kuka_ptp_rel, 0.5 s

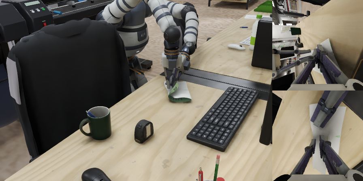R joints 142 1 -19 86 20 -48 29, 450 -320 37, 0 0 -100, 83 56 0, 12. L joints 101 -8 58 65 19 -15 -12, 418 -265 18, 5 -89 -45, -3 45 -89, 0. Torso joints 428. Camera 982 -1301 594, -53 71 -46, 81 58 -4

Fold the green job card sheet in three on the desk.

R: PTP_REL {A1 -4.07, A2 3.00, A3 -0.91, A4 -6.82, A5 -0.81, A6 -2.28, A7 -0.73}
